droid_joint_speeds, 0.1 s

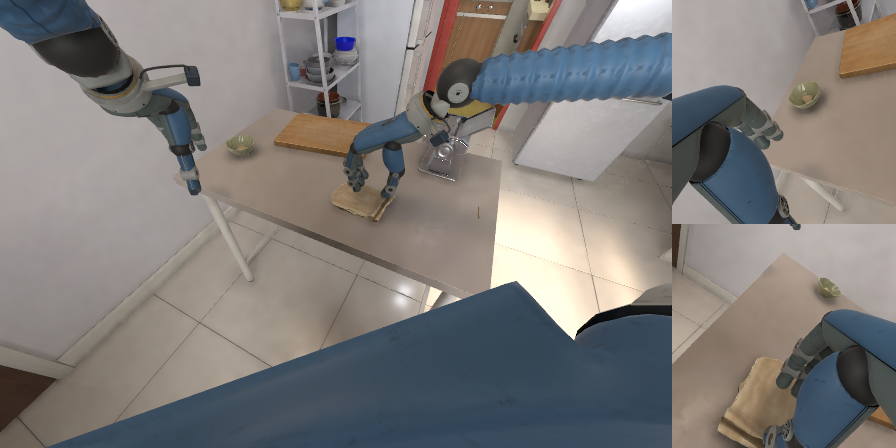R joints 121 67 53 120 -88 -42 7, 580 -297 68, -2 -2 -100, 72 70 -2, 56, tips 27 33 198, 37 116 200, 7 115 200, -22 116 194. L joints 154 -16 4 110 30 -6 -14, 697 136 167, 0 0 -100, -100 0 0, 154, tips 26 17 196, 37 -167 198, 7 -168 200, -22 -169 194. Torso joints 100. Camera 93 -29 522, 63 -21 -75, -32 -95 0

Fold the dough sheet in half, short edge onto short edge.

[-0.27, -0.46, 0.15, -0.31, -0.07, 0.14, 0.23, 0.73, 0.000, 0.025, 0.000, 0.000, 0.000, 0.000, 0.000, 0.011, 0.001, 0.000, 0.022, 0.000, 0.00, 0.00, 0.00, 0.01, 0.00, 0.01, 0.00, 0.00, 0.000, 0.000, 0.000, 0.000, 0.000, 0.000, 0.000, 0.000, 0.000, 0.000, 0.000, 0.000, 0.003]
